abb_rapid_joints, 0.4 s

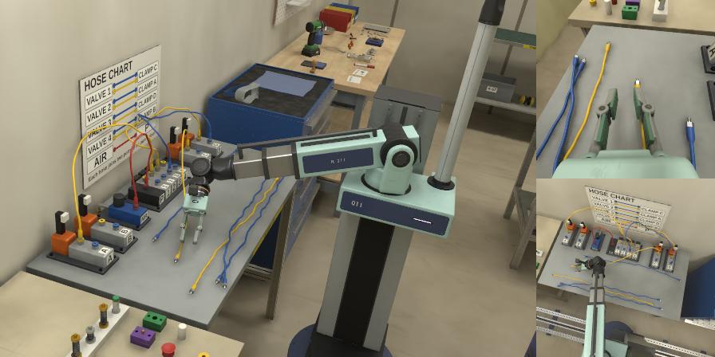R joints 72 75 74 75 56 -78 80, 411 -515 56, 79 20 -58, 24 -97 -1, 26. Torso joints 706. Base. Camera 1712 33 1020, -86 -22 -46, -30 94 12
MoveAbsJ [72.1,74.9,73.9,75.1,56.3,-78.2,80.1], vmax, fine, tool0;
g_MoveTo 26.1;
Set_torso [705.8];
Set_base [0.0,0.0,0.0];

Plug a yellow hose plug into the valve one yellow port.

MoveAbsJ [69.0,72.5,89.2,90.4,58.0,-72.1,80.7], vmax, fine, tool0;
Set_base [-0.2,0.0,0.0];
